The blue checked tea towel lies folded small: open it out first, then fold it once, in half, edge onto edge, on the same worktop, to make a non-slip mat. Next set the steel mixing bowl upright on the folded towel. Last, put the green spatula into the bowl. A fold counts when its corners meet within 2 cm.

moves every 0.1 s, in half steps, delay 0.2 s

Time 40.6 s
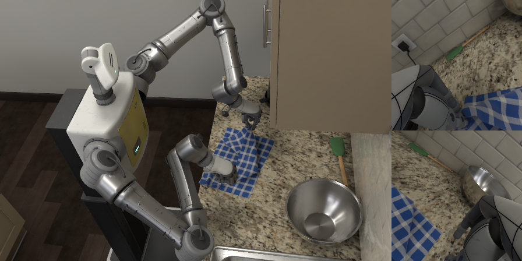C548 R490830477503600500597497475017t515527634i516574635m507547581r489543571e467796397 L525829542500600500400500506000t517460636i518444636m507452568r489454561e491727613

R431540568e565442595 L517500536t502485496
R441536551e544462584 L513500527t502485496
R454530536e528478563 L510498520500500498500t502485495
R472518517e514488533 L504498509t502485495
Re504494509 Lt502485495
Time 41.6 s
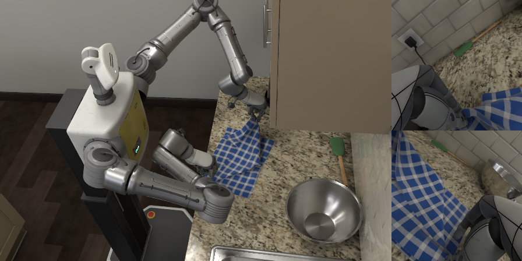C548 R473841494502600500597498475017t515527634i516574635m507547581r489543571e482784421 L530830551500600500400500506000t517460636i518444636m507452568r489453560e485727620

R496500497 L496498497t502485495
R496500497 Lt502485496
Lt502485496
Lt502485496
Lt502485495
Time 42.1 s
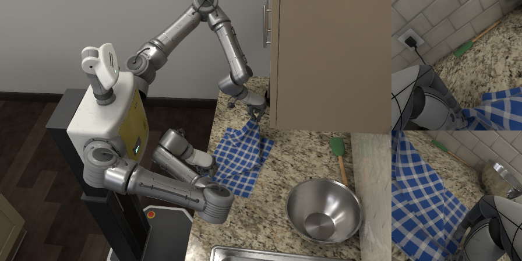C548 R473841494502600500597498475017t515527634i516574635m507547581r489543571e482784421 L530830551500600500400500506000t517459636i518444636m507452568r489453560e485727620

Lt502485495
R496510497 Lt502486495
R497528495 L496496497t502485496
R497540493 Lt502485496
R499538494 Lt502485496
R499532496e495508497 Lt502485495
R496526497 Lt502485495
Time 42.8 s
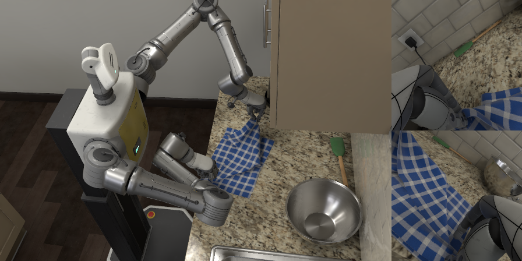C548 R473848493502600500597498475017t515527634i516574635m507547581r489543571e481788420 L530830551500600500400500506000t517460636i518444636m507452568r489453560e485727620

R498518500 Lt502485495
Lt502485496
Lt502485496
Lt502485496
Lt502485495
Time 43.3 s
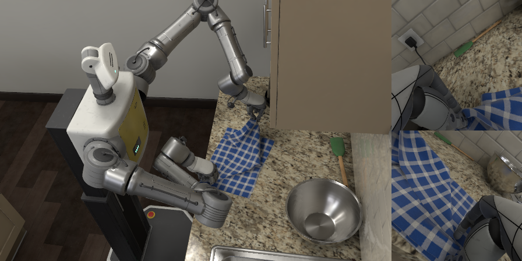C548 R473853493502600500597498475017t515527634i516574635m507547581r489543571e480789420 L530830551500600500400500506000t517460636i518444636m507452568r489453560e485727620

Lt502485495
Rt501504500i500497500 Lt502485495
Rt501505500i500496500 Lt502485496
Ri500496500 Lt502485496
Rt501504500i500495500 Lt502485496
Rt500504500i500495500 Lt502485495
Ri500495500 Lt502485495
Rt501504500i501494500 Lt502485495
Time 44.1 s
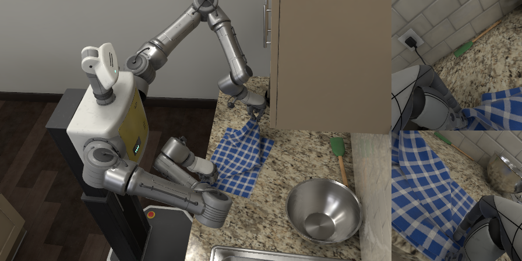C548 R473852493502600500597498475010t515532634i516570636m507547580r489543571e480789420 L530830551500600500400500506000t517460636i518444636m507452568r489453560e485727620

Rt501504500i501494500 Lt502485496
Rt501504500i501493500 Lt502485496
Rt501504500i501492499 Lt502485496
Rt501505500i501492499 Lt502485495
Rt501505500i501492499 Lt502485495
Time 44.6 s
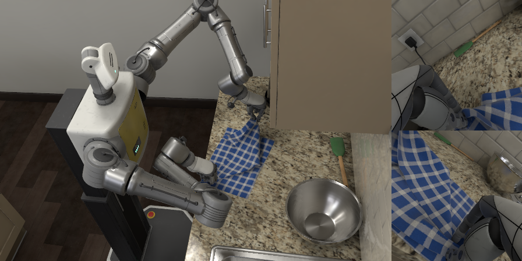C548 R473852493502600500597498475002t516536634i517564637m507547580r489543571e480789420 L530830551500600500400500506000t517460636i518444636m507452568r489453560e485727620

Rt501506500i500497499 Lt502485495
Rt501507500 Lt502485496
Rt501508499 Lt502485496
Rt501506498i501492498m500500499r500500499 Lt502485496
Rt501508497i502488497m500500497r500500497 Lt502485495
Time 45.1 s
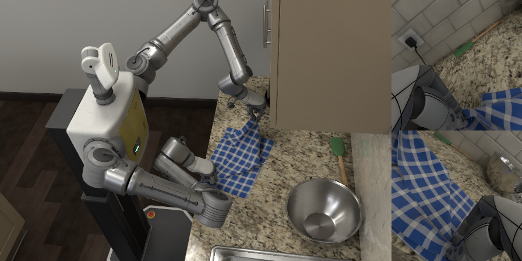C548 R473852493502600500597498475000t517540636i517561636m507547580r489543571e480789420 L530830551500600500400500506000t517460636i518444636m507452568r489453560e485727620

R498502498t501508497m500500496 Lt502485495
Rt501509497r500500497 Lt502485495
Rt501509497m500500497r500500497 Lt502485496
Rt501509497m500500497r500500497 Lt502485496
Rt501509497m500500497r500501497 Lt502485496
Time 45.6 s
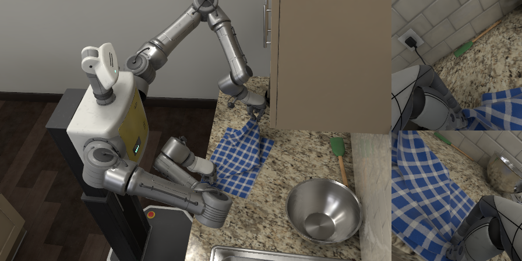C548 R473852493502600500597498475000t517539635i517559636m507547577r489543568e480789420 L530830551500600500400500506000t517460636i518444636m507452568r489453560e485727620

Rm500500497 Lt502485495
Rm500501498r500501498 Lt502485495
Rr500501499 Lt502485495
Lt502485496
Lt502485496
Lt502485496
Lt502485495
Lt502485495
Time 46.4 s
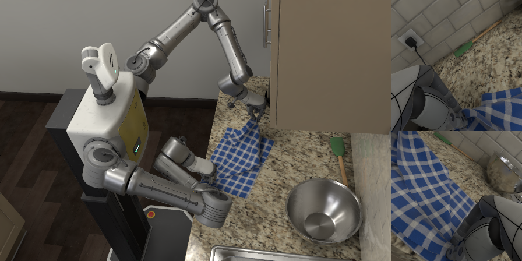C548 R473852493502600500597498475000t517539635i517559636m507548572r489545564e480789420 L530830551500600500400500506000t517460636i518445636m507452568r489453560e485727620

Lt502485495
Lt502485496
Lt502485496
R498492500t501508498i501491498 Lt502485496
R500476500i501492498r500500501 Lt502485495
R506462501t501507498m500500501 Lt502485495
R509456504t501507498i501493498e512470500 Lt502485495
R521454506m500499502r500499501e520446504 Lt502485496
R540452512i501494498r500499502e527418509 Lt502485496
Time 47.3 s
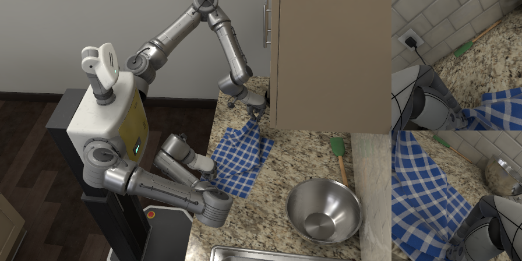C548 R475846493502600500597498475000t517539635i518558636m507548573r489545564e481786420 L530830551500600500400500506000t517460636i518445636m507452568r489453560e485727620

R560460518e522424504 Lt502485496
R575478521m500500501e512448500 Lt502485495
R580502520 Lt502485495
R578528518m500500501 Lt502485495
R567538513 Lt502485496
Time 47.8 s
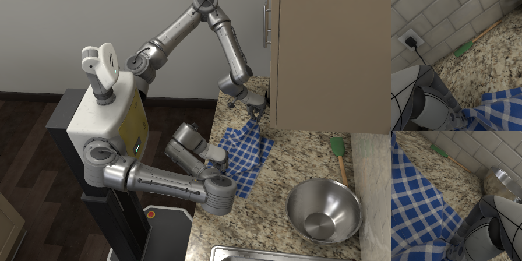C548 R491839498501600499597498475000t517539635i517559636m507547575r489544566e486771421 L530830551500600500400500506000t517460636i518444636m507452568r489453560e485727620

R551536510 Lt502485496
R531524506r500500501 Lt502485496
R512510502 Lt502485495
Lt502485495
Lt502485495
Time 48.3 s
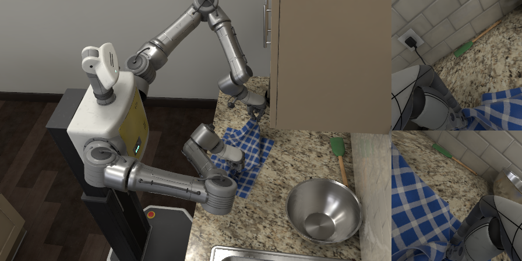C548 R503847501501600499597498475000t517539635i517559636m507547575r489544567e486774422 L530830551500600500400500506000t517460636i518444636m507452568r489453560e485727620

Lt502485496
Lt502485496
R498500498 Lt502485496
Lt502485495
Lt502485495
Lt502485495
Lt502485496
Lt502485496
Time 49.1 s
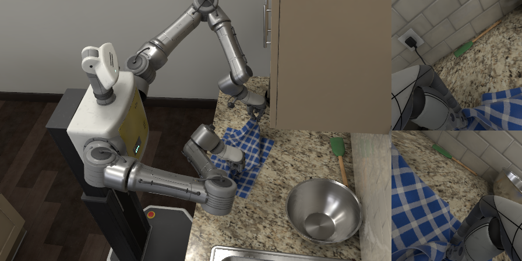C548 R503847501502600500597498475000t517539635i517559636m507547575r489544567e485774422 L530830551500600500400500506000t517460636i518444636m507452568r489453560e485727620

Lt502485496
Rt501506498i501494498m500500501 Lt502485495
Rt500502499i500499499m500500502r500500501 Lt502485495
Rt499493500i499509500m500500503r500499503 Lt502485495
Rt498488499i499515499m500500504r500499504 Lt502485496
Rt498487499i499516499 Lt502485496
Rt499492499i500510499 Lt502485496
Ri500503500 Lt502485495
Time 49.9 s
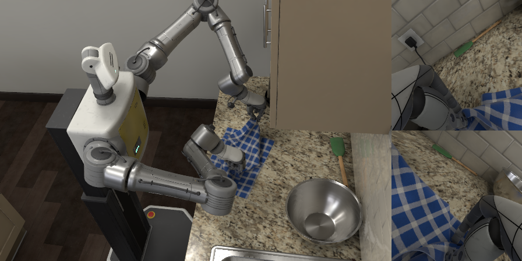C548 R503847501502600500597498475014t515529634i517572635m507547580r489543571e485774422 L530830551500600500400500506000t517460636i518444636m507452568r489453560e485727620

Lt502485495
Lt502485495
Lt502485496
R496494497t500501500i500499500e502492500 Lt502485496
R496470497t500506500i500493499m500500499r500500499e504478499 Lt502485496
R493446496t501512498i501488497m500500496r500500497e507462497 Lt502485495
R473440494t500499500i500502500m500500501r500501500 Lt502485495
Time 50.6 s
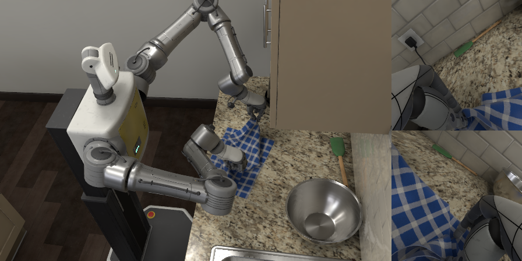C548 R503846501502600500597498475018t515526634i517575635m507547580r489543571e486772422 L530830551500600500400500506000t517460636i518444636m507452568r489453560e485727620

R445454487t499495501i499506501m500500502r500500501 Lt502485495
R422478482 Lt502485496
R406502479e497522505 Lt502485496
R403522476 Lt502485496
R409530476 Lt502485495
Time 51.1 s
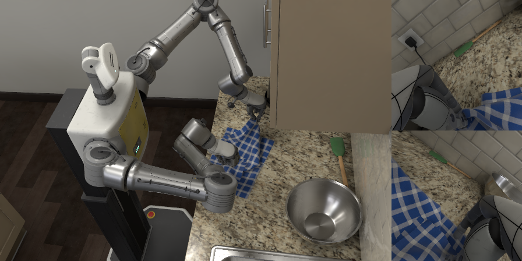C548 R491836498502600500597498475018t515527634i516574635m507547580r489543571e486770421 L530830551500600500400500506000t517460636i518444636m507452568r489453560e485727620

R427534477 Lt502485495
R447532481 Lt502485495
R469520490 Lt502485496
Lt502485496
Lt502485496
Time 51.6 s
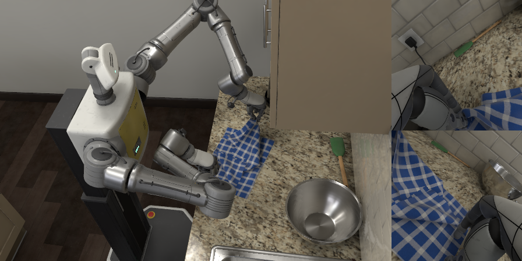C548 R473843493502600500597498475018t514526634i516574635m507547580r489543571e484781422 L530830551500600500400500506000t517460636i518445636m507452568r489453560e485727620

R498500498 Lt502485495
Lt502485495
Lt502485495
Lt502485496
Lt502485496
Lt502485496
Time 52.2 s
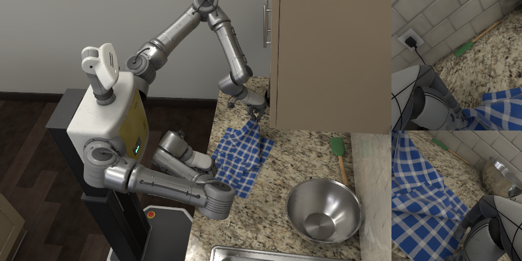C548 R472844493502600500597498475018t514526634i516574635m507547580r489543571e484781422 L530830551500600500400500506000t517460636i518444636m507452568r489453560e485727620

Lt502485495
Lt502485495
Lt502485495
Lt502485496
R498512500e500498500 Lt502485496
R496528499e498506502 Lt502485496
R496536497 Lt502485495
R496534497 Lt502485495
R496528499 Lt502485495
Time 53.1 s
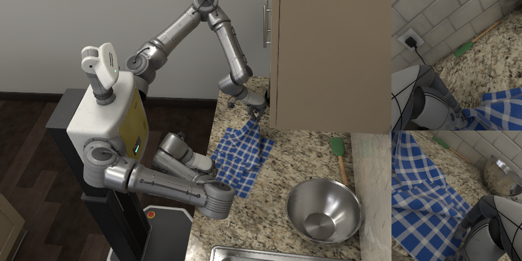C548 R472848493502600500597498475018t514526634i516574635m507547580r489543571e483782422 L530830551500600500400500506000t517460636i518444636m507452568r489453560e485727620

R496522499 Lt502485496
R498514500 Lt502485496
Lt502485496
Lt502485495
Lt502485495
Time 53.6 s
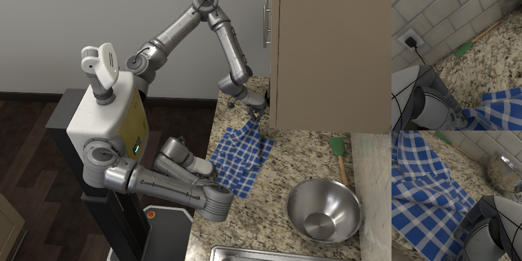C548 R472853493502600500597498475018t515526634i516574635m507547580r489543571e482785422 L530830551500600500400500506000t517460636i518444636m507452568r489453560e485727620

R498504498 Lt502485495
Rt500501500 Lt502485496
Rt501505500i500496500 Lt502485496
Lt502485496
Rt501505500i500495500 Lt502485495
Rt501505500i500495500 Lt502485495
Ri500495500 Lt502485495
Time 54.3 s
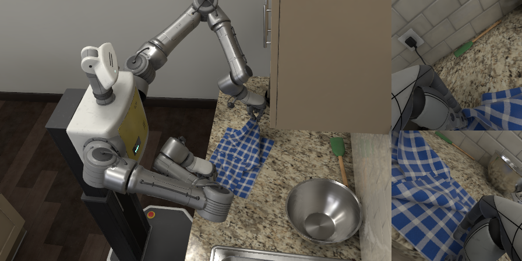C548 R472853493501600500597499475014t515529634i516571635m507547580r489543571e482785422 L530830551500600500400500506000t517460636i518444636m507452568r489453560e485727620

Rt501504500i501495500 Lt502485496
Rt501504500i501495500 Lt502485496
Rt501505500i501494500 Lt502485496
Rt501505500i500494500 Lt502485495
Rt501505500i500494500 Lt502485495
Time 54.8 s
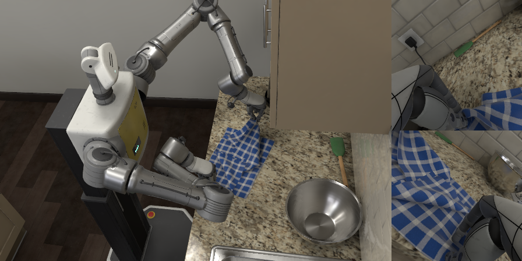C548 R472853493501600500597499475006t516533634i517565636m507547580r489543571e482785422 L530830551500600500400500506000t517460636i518444636m507452568r489453560e485727620

Rt501505500i501493500 Lt502485495
Rt501504500i501493499 Lt502485496
Rt501504500i501493498 Lt502485496
Rt501505500i501493498 Lt502485496
Rt500504499i501494498 Lt502485495
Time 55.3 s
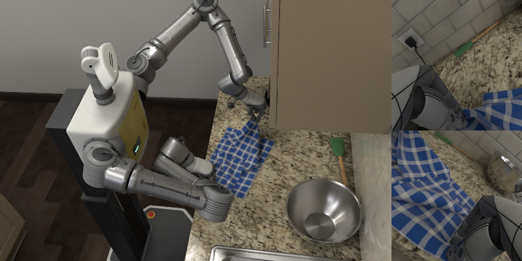C548 R472853493502600500597498475000t517539635i518558636m507547580r489543571e482785422 L530830551500600500400500506000t517460636i518444636m507452568r489453560e485727620

Rt501508497i502489496m500500497r500501497 Lt502485495
Rt501510497i502487496r500500497 Lt502485495
Rt501510497m500500496r500500497 Lt502485496
Rt501510497m500500497r500500497 Lt502485496
Rt501510497m500500497r500500497 Lt502485496
Rt501510497m500500497r500500497 Lt502485495
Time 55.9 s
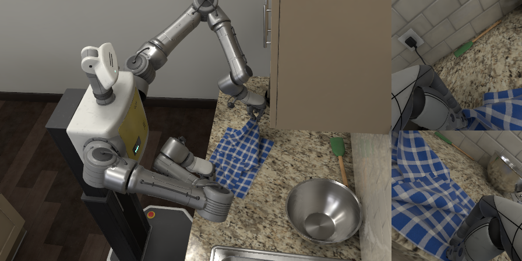C548 R472853493502600500597498475000t517539635i518557636m507547576r489544567e482785422 L530830551500600500400500506000t517460636i518444636m507452568r489453560e485727620

Rt501510497m500500497r500501497 Lt502485495
Rt501510497m500500497r500501497 Lt502485495
Rt501510497m500500497r500501497 Lt502485496
Rt501510497m500500497 Lt502485496
Rt501510497m500501497r500501498 Lt502485496
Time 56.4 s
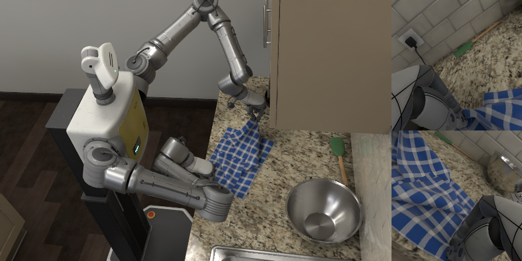C548 R472853493502600500597498475000t517539635i518556636m507547571r489545562e482785422 L530830551500600500400500506000t517460636i518445636m507452568r489453560e485727620

Rt501510497 Lt502485495
Rt501510497m500501498r500502499 Lt502485495
Rt501510497m500501499 Lt502485495
Rt501510497 Lt502485496
Rt501510497 Lt502485496
Rt501510497 Lt502485496
Rt501510497 Lt502485495
Rt501510497 Lt502485495
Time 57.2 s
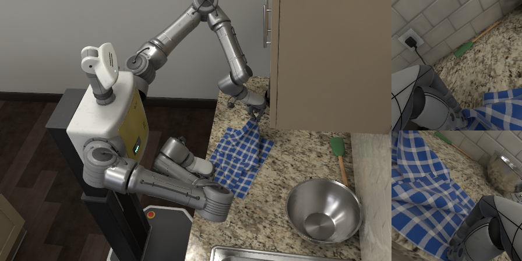C548 R472853493502600500597498475000t517539634i518556636m507549568r489547560e482785422 L530830551500600500400500506000t517460636i518444636m507452568r489453560e485727620

Rt501510497 Lt502485495
Rt501510497 Lt502485496
Rt501510497 Lt502485496
Rt501510497 Lt502485496
Rt501510497 Lt502485495
Rt501510497 Lt502485495
Rt501510497 Lt502485495
R498502500t501509498i502490497 Lt502485496
R504486501t501508498i502492497m500500501r500499501 Lt502485496
R512470502t501507498i501493498m500499503r500499502e510472500 Lt502485496
R518460504m500499504r500498503 Lt502485495
R517458506t501508498m500499504r500499503 Lt502485495
R515460505t501507499m500499503r500499503 Lt502485495
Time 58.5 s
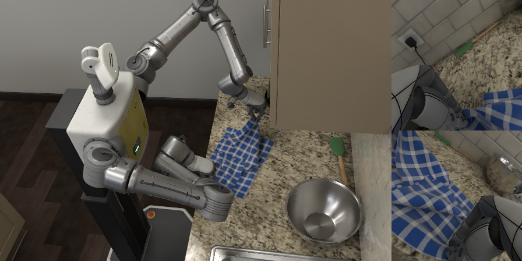C548 R474849494502600500597498475000t517539635i518555636m507548570r489546562e484781422 L530830551500600500400500506000t517460636i518444636m507452568r489453560e485727620

R512466502m500500503r500499503 Lt502485496
R506480501t501506499i501495498 Lt502485496
Rm500500502r500500502 Lt502485496
R498498500 Lt502485495
Rt501507498i501494498m500500501r500500501 Lt502485495
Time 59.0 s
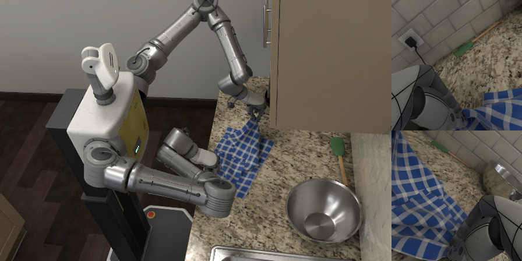C548 R478842495502600500597498475000t516539635i518555636m507548574r489544566e485777422 L530830551500600500400500506000t517460636i518444636m507452568r489453560e485727620

Rm500500501 Lt502485495
R499494494500500502500t501509498i501493498r500499501 L496494499t502483495i502514495
R509474475502500511500t502514496i502488496r500500499 L491472504500502502500t502480493i503517493
R517456456505500517500t502519494i503483493m500500497r500501497e491440421 L486452509t502479493i503518493
R520448449506498522500t502519494r500500497e473470401 L482442511t502479493
R518448453506498522500t502519494m500500497r500501497e441572398 L482442511502500502500t502480493
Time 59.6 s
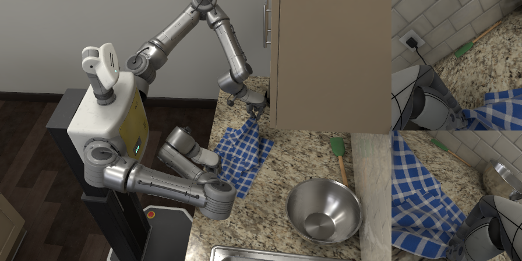C548 R480837491495600501597505475000t517539635i518555636m507547575r489544566e484771414 L529825552499600500400500507000t517459636i520444636m507452568r489453560e482724622

R520450449506500522500t502519494m500500497r500501497e421634417 L482440511501502504500t503480493
R523444435505500524500t502519494m500500497e432580423 L481432513t502480493
R524436431507498528500t502519494m500500497r500501497e464460417 L478426516499502504500t502480493
R520428433506498530500t502518494m500501497e481370411 L476422520t502480493
R513424435506500530500t502518494e478348418 L474420519501502504500t502480493
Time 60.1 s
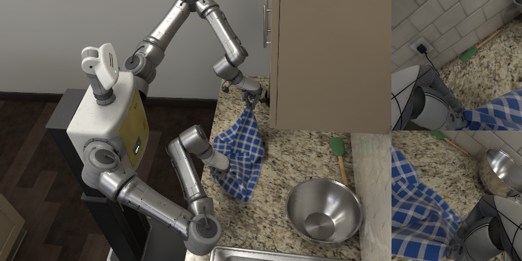C548 R485823476473596507593527477000t517540635i518556636m507547570r489546562e470782391 L524808556498600500400498508000t517459636i522445636m507452568r489453560e469717630

R504418438505500524500t502518494e467378432 L474420517501502504500t502480493
R496416438506500520500t502518494 L472422517501502504500t502480493
R489416441504498519500t502518494 L468422518501502504500t502480493
R485418444502498519500t502518494 L462424519t502480493
R480418447503498517500t502518494 L458428518501500504500t502480493
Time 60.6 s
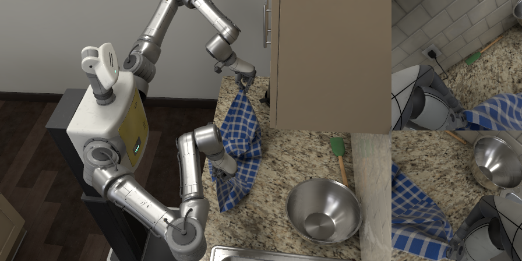C548 R485802461454588511586547480000t517540635i518556636m507548568r489546560e461753374 L518788561495600501401495510000t517459636i522445636m507452568r489453560e454715638

R478418447503498517500t502518494 L453432519501500506500t502480493
R476418448502498519500t502518494 L449436518501500506500t502480493
R471418449502498519500t502518494 L445438520501502506500t502480493
R467420453502498519500t502518494 L443440521t502480493
R460420457503498517500t502518494 L439442520501500506500t502480493
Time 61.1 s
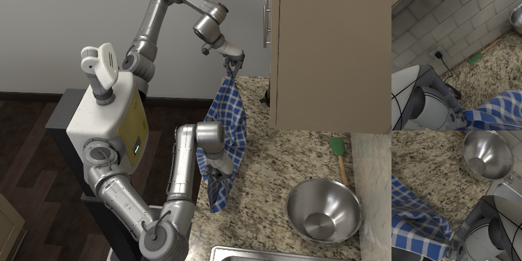C548 R479781448442580513578560483000t517540635i518556636m507548568r489546560e449738365 L506771566492600501401492510000t517459636i522445636m507452568r489453560e440718644

R451422462t502518494 L437444520t502480493
R444424466t502518494 L439444520501500506500t502480493
R436426471t502518494 L439444520503500507500t502480493
R429430476t502518494 L439444520t502480493
R427432479t502518494 L439444520501500506500t502480493e487518505
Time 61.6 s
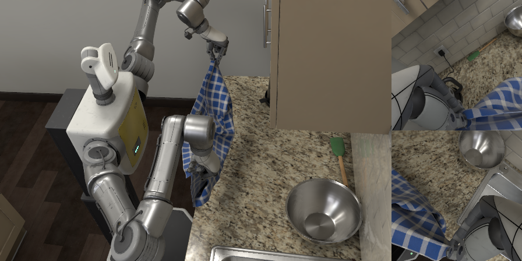C548 R465761439437576514575565485000t517540635i518556636m507548568r489546560e434726360 L490757572488599501401488511000t517459636i522445636m507452568r489453560e429723648

R424434481498500500500t502518494 L439444520501502506500t502480493
R424436483t502518494 L441444521t502480493
R428438483t502518494 L443450519503500507500t502480493
R440446486500498502500t502518494 L452456515t502480493
R455460489t502518494 L465468509t502480493
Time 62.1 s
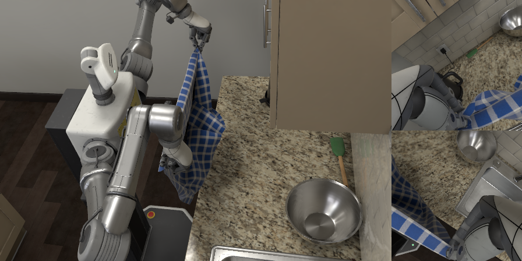C548 R446744434438577514576564484000t517540635i518556636m507548568r489546560e417716357 L475743577485599501402485512000t517459636i522445636m507452568r489453560e425728650

R477480493500500502500t502518494 L483482505t502480493
Rt502518494 L496494501502500502500t502480493
Rt502518494 L500498500t502480493
Rt502518494 Lt502480493
Rt502518494 Lt502480493
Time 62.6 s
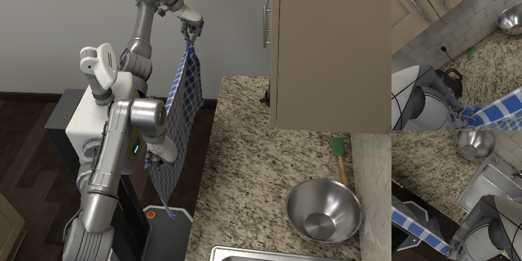C548 R441739433437577513575564485000t517540635i518556636m507548568r489546560e413714357 L471739579483599502402483511000t517459636i522445636m507452568r489453560e425728650

Rt502518494 Lt502480493
Rt502518494 Lt502480493
Rt502518494 Lt502480493
Rt502518494 Lt502480493
Rt502518494 Lt502480493
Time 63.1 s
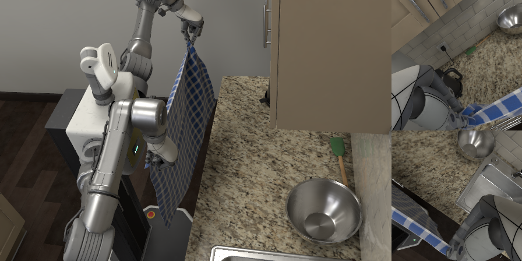C548 R441739433437577513575564485000t517540635i518556636m507548568r489546560e413714357 L470739579483599502402483511000t517459636i522445636m507452568r489453560e425728650

Rt502518494 Lt502480493
Rt502518494 Lt502480493
Rt502518494 Lt502480493
Rt502518494 Lt502480493
Rt502518494 Lt502480493
